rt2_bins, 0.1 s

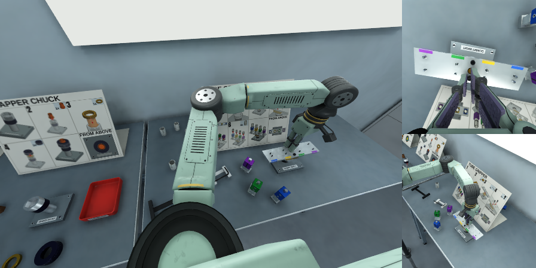R 486 -457 96, 0 0 -100, -19 98 0, 6. Base. Head -12 48. Camera 233 -17 543, 65 -14 -74, -21 -98 0

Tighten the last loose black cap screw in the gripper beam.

0 127 128 128 128 128 93 242 128 128 128 128 128
